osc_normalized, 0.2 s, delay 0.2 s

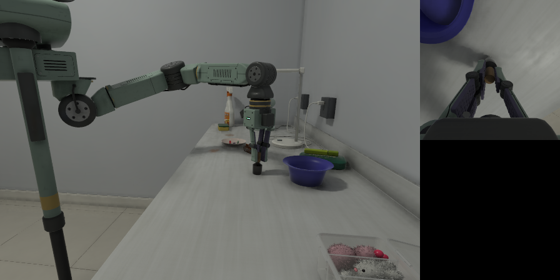R 644 -442 61, 0 0 -100, -99 14 0, 15. Camera 103 -905 275, 59 78 -23, 80 -61 0

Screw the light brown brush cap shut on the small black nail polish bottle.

[0.003, -0.003, -0.007, 0.006, 0.009, -0.645, 1.00]
